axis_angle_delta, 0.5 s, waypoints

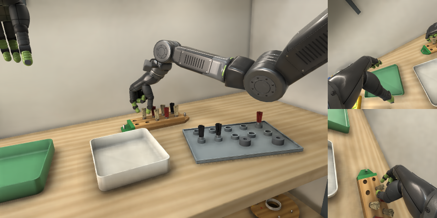R 643 -231 59, 0 0 -100, 95 30 0, 14, tips 15 26 124, 15 68 126, 6 43 74, -10 40 66, -21 39 60. L 580 109 288, 0 0 -100, -98 22 0, 96, tips 15 12 123, 21 -106 124, 4 -106 125, -13 -107 122, -28 -104 102. Camera 62 254 322, 66 -67 -33, -73 -68 -7

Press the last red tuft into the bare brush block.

right position: -0.3 -0.3 3.9; rotation: -0.33 0.36 -0.87 0.2; gripper: 1.4; thumb: 0.0 0.0 0.0; index: 0.0 0.0 -0.1; middle: 0.0 0.0 0.0; ring: 0.0 0.0 0.0; little: 0.0 0.1 0.0
left position: 0.0 0.0 0.0; rotation: 0.56 -0.08 -0.82 0.1
